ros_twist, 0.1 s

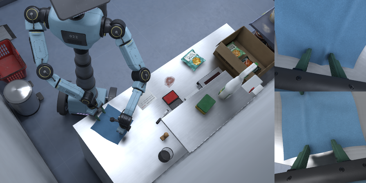R 392 203 927, 20 46 -87, 91 -41 0, 55. L 469 365 923, 0 0 -100, -91 41 0, 45. Camera 1000 320 2644, -44 6 -90, -11 99 12

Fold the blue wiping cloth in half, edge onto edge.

right_twist: {linear: {x: 0.000, y: 0.000, z: 0.000}, angular: {x: 0.00, y: 0.00, z: 0.00}}
right_gripper: {position: 0.035}
left_twist: {linear: {x: 0.002, y: 0.003, z: 0.008}, angular: {x: 0.00, y: 0.00, z: 0.00}}
left_gripper: {position: 0.035}
